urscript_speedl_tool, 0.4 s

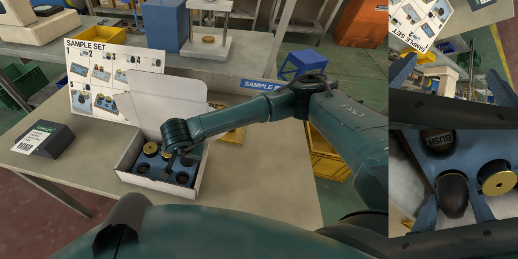R -21 493 326, 9 92 37, -97 -1 25, 47. L -410 92 353, -35 78 52, -84 -1 -55, 110. Base. Head -17 49. Camera 548, 0 75 66, 100 0 0

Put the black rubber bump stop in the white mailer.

speedl(in_tool([0.009, -0.001, 0.020, 0.00, 0.00, 0.00]), a=5) # right
rq_move(172) # right
speedl(in_tool([0.000, 0.000, 0.000, 0.00, 0.00, 0.00]), a=5) # left
rq_move(0) # left
set_base([0.000, 0.000, 0.000])
set_head([0.00, 0.00])
